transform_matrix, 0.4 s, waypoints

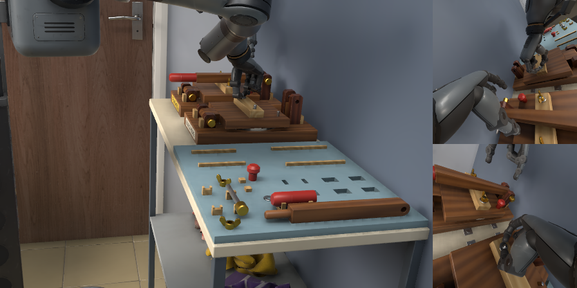R 570 49 886, 0 0 -100, 90 44 0, 6, tips 17 29 108, 25 59 109, 6 44 65, -13 42 58. L 652 234 978, 8 -19 -98, -38 90 -21, 56, tips 17 3 124, 28 -95 125, 6 -44 75, -13 -41 66. Base. Camera -91 -1167 1246, 41 85 -34, 91 -41 6
right matrix: -0.440 0.898 -0.002 0.570 0.898 0.440 -0.004 0.049 -0.002 -0.004 -1.000 0.886; gripper: 0.006; thumb: 0.017 0.029 0.108; index: 0.025 0.059 0.109; middle: 0.006 0.044 0.065; ring: -0.013 0.042 0.058
left matrix: -0.920 -0.384 0.078 0.652 -0.392 0.900 -0.194 0.234 0.004 -0.209 -0.978 0.978; gripper: 0.056; thumb: 0.017 0.003 0.124; index: 0.028 -0.095 0.125; middle: 0.006 -0.044 0.075; ring: -0.013 -0.041 0.066
base: 0.000 0.000 0.000

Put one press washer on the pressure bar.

right matrix: -0.440 0.898 -0.002 0.569 0.898 0.440 -0.003 0.049 -0.002 -0.003 -1.000 0.886; gripper: 0.005; thumb: 0.017 0.029 0.107; index: 0.025 0.059 0.108
left matrix: -0.920 -0.384 0.078 0.652 -0.391 0.900 -0.194 0.234 0.004 -0.209 -0.978 0.979; thumb: 0.017 0.002 0.124; index: 0.028 -0.096 0.125
